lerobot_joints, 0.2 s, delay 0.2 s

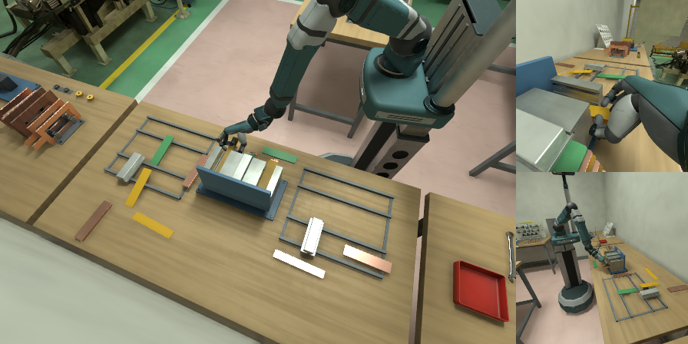R joints -29 55 108 -39 52, 591 339 74, 17 64 -75, 98 -17 8, 11, tips 17 28 107, 18 64 108, 7 44 67. Torso joints 743. Base. Camera 382 833 842, 10 -49 -87, -98 -19 -1
{"j1.pos": -29.2, "j2.pos": 55.1, "j3.pos": 107.9, "j4.pos": -39.3, "j5.pos": 52.0, "grip.pos": 11, "thumb_x.pos": 17.4, "thumb_y.pos": 28.2, "thumb_z.pos": 106.6, "index_x.pos": 17.9, "index_y.pos": 63.9, "index_z.pos": 108.0, "middle_x.pos": 6.5, "middle_y.pos": 43.7, "middle_z.pos": 67.2, "t1.pos": 743.4, "forward.pos": 0.0, "left.pos": 0.0, "turn_left.pos": 0.0}

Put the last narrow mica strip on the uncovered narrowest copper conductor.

{"j1.pos": -29.2, "j2.pos": 56.5, "j3.pos": 106.8, "j4.pos": -38.6, "j5.pos": 52.7, "grip.pos": 8, "thumb_x.pos": 17.6, "thumb_y.pos": 29.7, "thumb_z.pos": 105.4, "index_x.pos": 17.8, "index_y.pos": 60.3, "index_z.pos": 106.8, "middle_x.pos": 6.5, "middle_y.pos": 43.7, "middle_z.pos": 67.3, "t1.pos": 743.4, "forward.pos": -0.2, "left.pos": 0.0, "turn_left.pos": 0.0}
